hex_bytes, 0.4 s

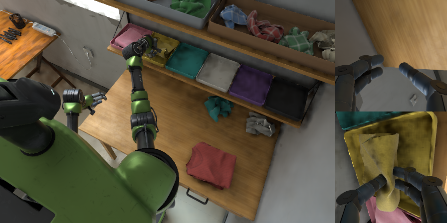R -63 861 895, 27 82 50, -40 57 -72, 6, tips 0 -14 145, 12 10 146, -12 10 146. L -368 1045 685, 52 64 57, -66 72 -21, 25, tips 0 21 145, 12 -20 146, -12 -20 146. Base. Camera 2017, 1 86 50, 100 -1 0

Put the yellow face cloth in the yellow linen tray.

7F97FB80D800800800FFF800800800800800800800800800800800800800800800CDF800800800800800800800800800800800800
